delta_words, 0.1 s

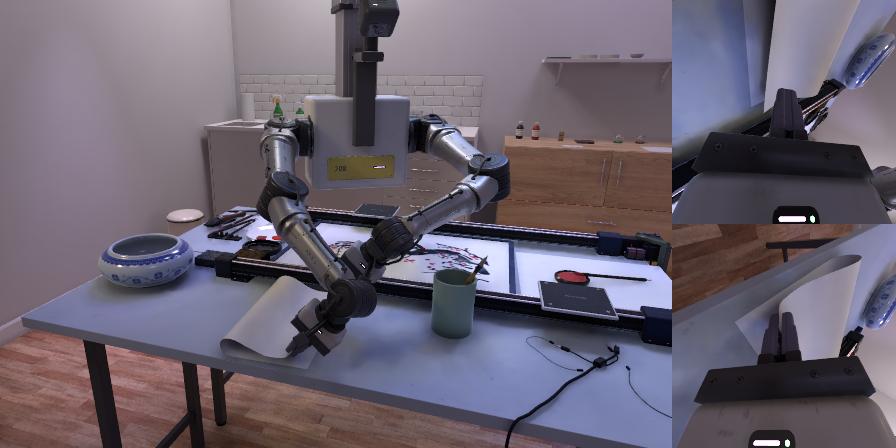R -82 540 853, -66 73 20, -70 -69 21, 2. L 12 479 1027, -65 73 20, -70 -68 22, 0. Base. Camera 1333, 0 31 95, 100 0 0

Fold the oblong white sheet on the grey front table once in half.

R right 9 down 8 near 2 tipaway 0 close 2 L left 22 down 1 away 7 B500500500
